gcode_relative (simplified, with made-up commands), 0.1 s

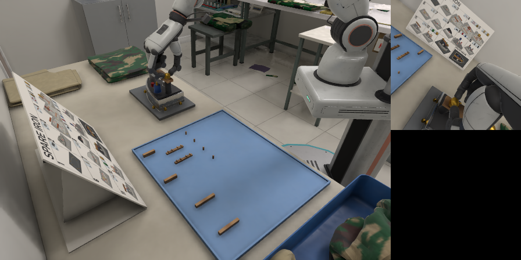R 720 103 131, 0 0 -100, 76 65 0, 8, tips 24 45 155, 25 85 157, 9 64 99, -14 59 88, -31 58 79. Base. Camera 537 955 551, 7 -79 -61, -100 -8 -2

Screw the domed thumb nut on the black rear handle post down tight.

G91 G1 X0.0 Y0.0 Z0.0 A0.0 B0.0 C0.0 S14.6
M100 (thumb) -1.4 -1.4 0.0
M100 (index) 0.3 1.3 0.0
